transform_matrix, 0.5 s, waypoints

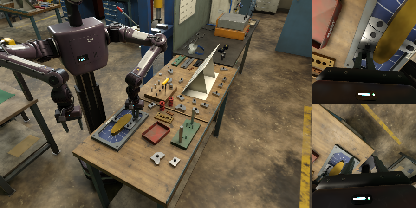R 477 -242 1081, 0 1 -100, -36 -93 -1, 59. L 408 138 908, 0 0 -100, -72 -70 0, 12. Base. Camera 1315 -316 1826, -64 43 -63, 57 82 -2
right matrix: 0.935 -0.356 0.001 0.477 -0.356 -0.935 0.006 -0.242 -0.001 -0.006 -1.000 1.081; gripper: 0.059
left matrix: 0.696 -0.718 0.001 0.408 -0.718 -0.696 0.005 0.138 -0.003 -0.004 -1.000 0.908; gripper: 0.012
base: 0.000 0.000 0.000

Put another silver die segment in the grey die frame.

right matrix: 0.935 -0.356 0.001 0.476 -0.356 -0.935 0.006 -0.242 -0.001 -0.006 -1.000 1.082
left matrix: 0.697 -0.717 0.000 0.408 -0.717 -0.697 0.003 0.138 -0.003 -0.002 -1.000 0.905; gripper: 0.027
